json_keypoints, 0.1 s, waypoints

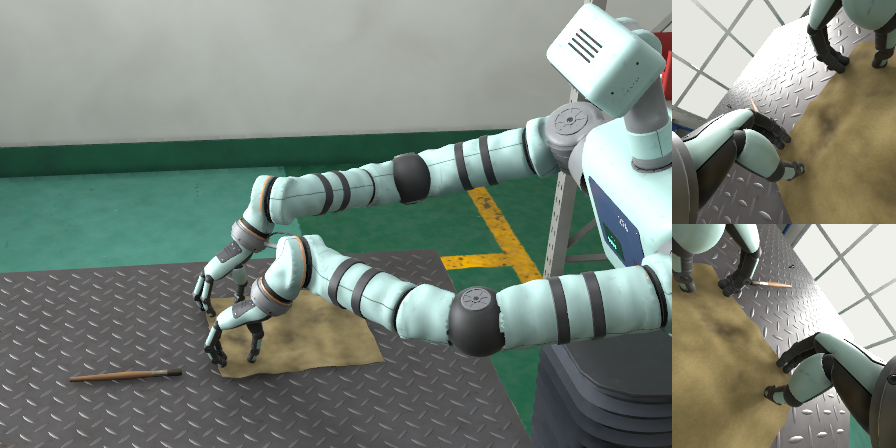R 758 -171 13, 0 -1 -100, 97 26 0, 30, tips 12 18 104, 18 60 105, 3 61 105. L 745 -30 13, 0 -1 -100, -100 9 0, 30, tips 13 -18 105, 17 -61 105, 3 -61 105. Camera 814 1208 913, -15 -87 -47, -99 16 3
{"right": {"points": [758.5, -170.6, 133.2, 734.2, -177.6, 13.2, 782.1, -164.8, 13.1], "thumb": [12.4, 18.2, 104.4], "index": [17.7, 60.2, 105.4], "middle": [3.5, 60.6, 105.4]}, "left": {"points": [745.5, -28.9, 132.8, 720.3, -27.4, 12.8, 770.3, -31.8, 12.8], "thumb": [12.8, -18.0, 104.8], "index": [17.4, -60.6, 105.0], "middle": [3.1, -60.8, 104.9]}}

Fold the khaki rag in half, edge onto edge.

{"right": {"points": [758.8, -170.8, 130.5, 734.3, -178.0, 10.6, 782.5, -165.1, 10.4], "thumb": [12.6, 18.0, 104.4], "index": [17.7, 60.0, 104.9], "middle": [3.4, 61.2, 105.7]}, "left": {"points": [745.9, -28.7, 129.5, 719.9, -27.2, 9.6, 770.6, -31.6, 9.4], "thumb": [13.1, -17.2, 104.8], "index": [17.4, -60.7, 105.0], "middle": [3.1, -61.0, 105.2]}}
